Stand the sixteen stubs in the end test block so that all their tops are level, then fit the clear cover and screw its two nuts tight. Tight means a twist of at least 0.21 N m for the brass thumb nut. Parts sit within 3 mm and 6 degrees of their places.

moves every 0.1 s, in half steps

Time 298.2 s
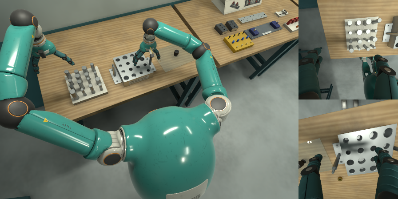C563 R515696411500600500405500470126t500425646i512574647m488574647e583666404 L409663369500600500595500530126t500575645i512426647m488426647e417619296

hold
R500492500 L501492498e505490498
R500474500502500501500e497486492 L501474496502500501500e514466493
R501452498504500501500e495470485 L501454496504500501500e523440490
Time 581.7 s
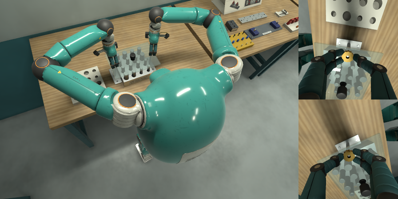C563 R522695427500600496494496400020t500481645i512518646m488519647e595646440 L466695401502600497460503591020t500519645i512482646m488482646e418636345

R501500498500618500500 L500498500499618502500
R501500498500618500500 L500498500499618502500
R501500498500620500500e507492500 L500498500500618500500e501498503
R501500498500620500500 L501498498500618500500
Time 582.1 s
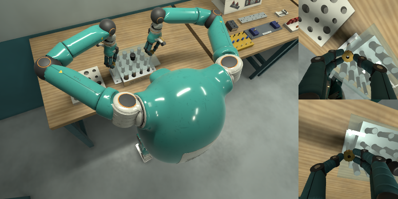C563 R522695427497600498418497443020t500481645i512518646m488519647e597646440 L467695401498600497546504589020t500520645i512482646m488482646e419637346

R499500497500618500500 L500498500500618500500
R498500499500618500500 L500498500500620500500
R498498499500618500500 L501498498500620500500
R498498499500620500500 L499498497500620500500
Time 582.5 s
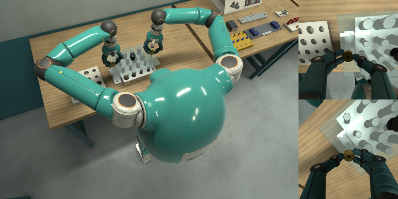C563 R522695426497600501404497527020t500481645i512518646m488518647e597645440 L467695401496600499598504520020t500520645i512482646m488482646e419639346

R497498498500620500500e493492500 L499498497500618500500e495498490
R497498498500620500500 L499498497500618500500
R497498501500620500500 L498498496500620500500
R497498501500620500500 L498498496500618500500
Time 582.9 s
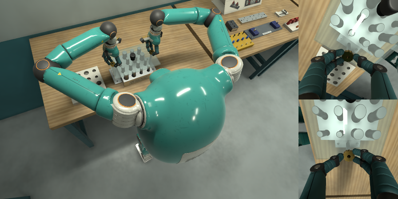C563 R522695426499600503462497592020t500481645i512518646m488518647e595645440 L467695401497600503577504436020t500520645i512482647m488483646e418639344

R497498501502618501500 L498498499500618500500
R497498501502620501500 L498498499500620500500e496498491
R497498501500620500500 L497498501500618500500
R497498501500620500500e493492500 L497498501500618500500
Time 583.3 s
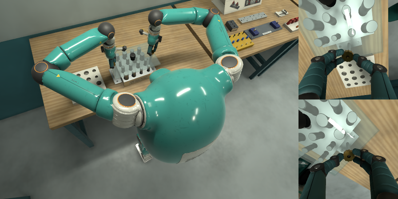C563 R522695426502600503549496587020t500481645i512518646m488518647e593645440 L467695401500600504498504400020t500520645i512482647m488482646e417640342

R499498502500610500500 L497498501500610500500
R500498500500570500500 L497498501500570500500
R500498500
L498498499499504502500
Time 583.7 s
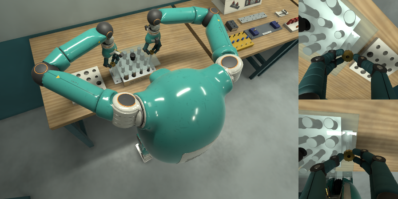C563 R522695426503600502586496551020t500481645i512518646m488518647e593644440 L466695401502600503448504415020t500520645i512482647m488482646e417641342

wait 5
R500496500
hold
hold
Rt500512496i500492498m500491497 L498498499500498500500t500490496i500509497m500508497
R500498500500498500500t500504499i500497499m500497499 L500498500500496500500t500496499i500503499m500503499
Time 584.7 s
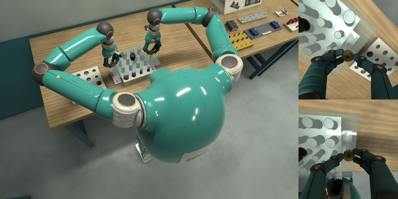C563 R522695426503600502586496551020t500481645i512518646m488518647e593644440 L466695401502600503448504415020t500520645i512482647m488482646e417641342

R500498500500496500500t500499500i500501500m500501500 L500498500500494500500t500501500i500499500m500499500
R500498500500488500500t500498500i500502500m500502500 L498500499500486500500t500502500i500498500m500498500
R501498498500452500500t500497500i500503500m500503500 L498500499500452500500t500503500i500497500m500497500
R501500498500416500500t500496500i500504500m500504500 L501500498500416500500t500504500i500496500m500496500
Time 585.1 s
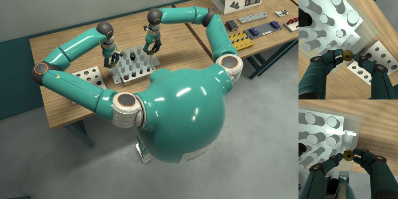C563 R522695426503600502576496565025t500478646i512521647m488521647e593644440 L466695401501600503463504407025t500522645i512479647m488480647e417640342

R501502498500398500500t500495500i500505500m500506500 L503500499500400500500t500505500i500494500m500494500
R501500498500392500500 L503500499500396500500e502490504
R501498498500390500500 L503500499500396500500i500497500
R503498499500390500500 L502498501500396500500
